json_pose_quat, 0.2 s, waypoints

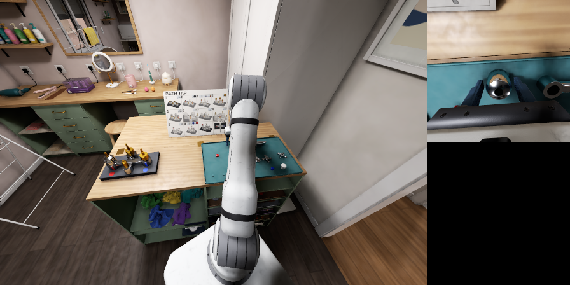R 510 -343 30, -1 0 -100, -37 -93 0, 62. Base. Head -31 43. Camera -5 107 657, 63 -38 -68, -51 -86 0
{"arm": {"position": [0.510, -0.343, 0.030], "rotation": [0.000, 0.982, -0.187, -0.006], "gripper": 0.062}, "base": [0.000, 0.000, 0.000], "head": [-0.539, 0.745]}

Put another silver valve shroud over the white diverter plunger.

{"arm": {"position": [0.511, -0.343, 0.029], "gripper": 0.039}, "head": [-0.537, 0.745]}
